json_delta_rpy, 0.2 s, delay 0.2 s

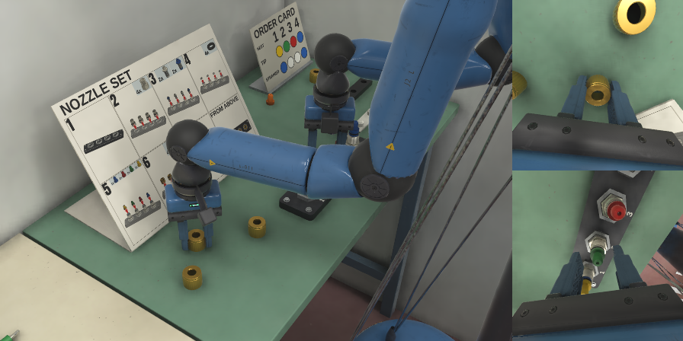R 329 -7 84, 0 -1 -100, -87 -50 0, 46. L 433 290 17, 0 0 -100, 71 71 0, 33. Base. Camera -109 891 812, 44 -65 -62, -82 -57 1

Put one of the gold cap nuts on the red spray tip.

{"right": {"position": {"x": 2.5, "y": -11.4, "z": 26.2}}, "left": {"position": {"x": -4.1, "y": -12.8, "z": 28.4}, "rotation": {"roll": 0.0, "pitch": 0.0, "yaw": -0.5}, "grip": 0.26}}
